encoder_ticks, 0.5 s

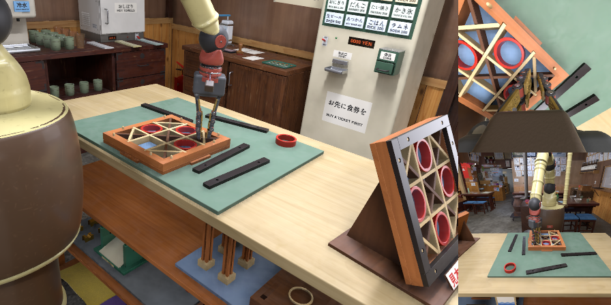R joints 16 19 43 85 2 34 -63, 557 -148 65, -2 3 -100, 71 -71 -4, 17. Torso joints 282. Base. Camera -249 -889 507, 71 56 -42, 65 -76 8
2235,2267,2541,3011,2075,2437,1328,17,282,0,0,2048

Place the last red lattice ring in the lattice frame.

2257,2347,2476,2902,2067,2526,1360,64,282,0,0,2048
